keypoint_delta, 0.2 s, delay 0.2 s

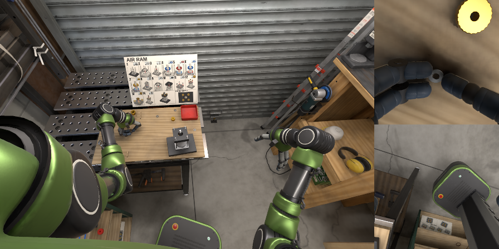R 350 678 310, 0 100 0, 47 0 -88, 126, tips 0 -75 146, 12 74 147, -12 74 147. L -320 847 513, 0 100 0, 89 0 45, 8, tips 0 13 129, 12 -12 130, -12 -12 131. Base. Camera 859, 0 83 56, 100 0 0

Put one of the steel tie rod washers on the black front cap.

R500500500500500500500500500i500500500m500500500 L500500500493500496508500504t500496500i500503500m500505500 B500500500
